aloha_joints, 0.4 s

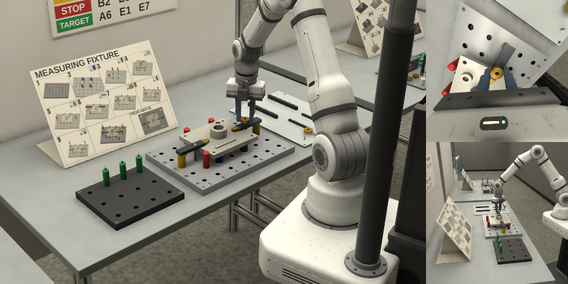R joints 33 31 107 0 42 -142, 491 -283 96, 0 0 -100, -95 -32 0, 29. Torso joints 535. Camera -390 1185 949, 49 -72 -48, -83 -56 0
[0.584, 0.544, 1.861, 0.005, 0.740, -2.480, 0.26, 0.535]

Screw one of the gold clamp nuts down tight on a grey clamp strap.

[0.582, 0.545, 1.857, 0.000, 0.747, -1.547, 0.00, 0.535]
